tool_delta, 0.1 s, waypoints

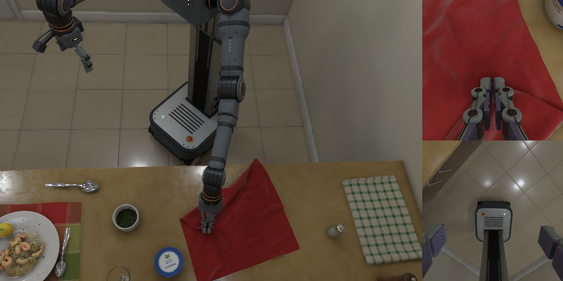R -342 890 718, 0 100 0, -75 0 66, 106. L 91 1269 295, -4 85 -52, -100 -2 3, 2. Camera 1295, 7 89 45, 100 -8 0

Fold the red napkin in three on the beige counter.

R500499499500500500501 L500502491500499500498
